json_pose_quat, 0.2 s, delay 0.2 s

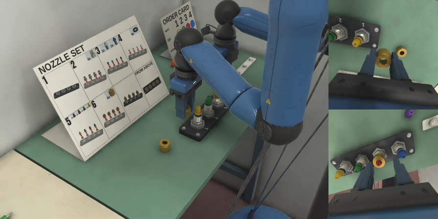R 333 -87 120, 0 -1 -100, -16 -99 1, 46. L 338 124 115, 0 1 -100, 0 100 1, 33. Base. Camera -109 891 812, 44 -65 -62, -82 -57 1
{"right": {"position": [0.333, -0.087, 0.120], "rotation": [0.004, 0.997, -0.081, -0.002], "gripper": 0.046}, "left": {"position": [0.338, 0.124, 0.115], "rotation": [0.001, 0.000, 1.000, 0.004], "gripper": 0.033}, "base": [0.000, 0.000, 0.000]}

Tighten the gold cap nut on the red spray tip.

{"right": {"position": [0.328, -0.074, 0.102], "rotation": [0.002, 1.000, -0.014, -0.001]}, "left": {"position": [0.328, 0.061, 0.121], "rotation": [-0.002, 0.000, 1.000, 0.000], "gripper": 0.024}}
